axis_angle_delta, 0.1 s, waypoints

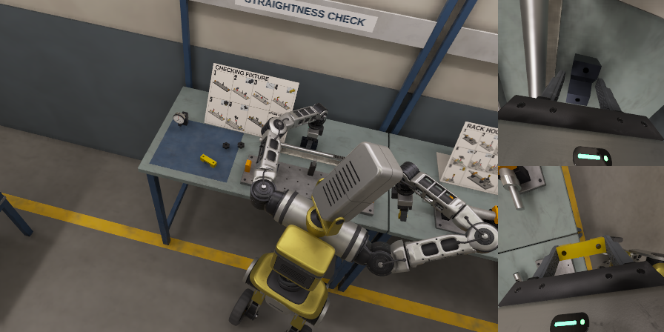R 325 -242 214, 9 -32 -94, -96 -27 0, 80. L 593 239 29, 0 0 -100, 95 32 0, 58. Base. Camera -634 -30 1348, 56 26 -79, 52 -85 8

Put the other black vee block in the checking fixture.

right position: 0.0 0.0 0.0; rotation: -1.00 0.01 -0.01 0.4; gripper: 6.9
left position: 0.0 0.0 -1.3; rotation: -0.43 -0.87 -0.26 0.1
base: 0.0 0.0 0.0
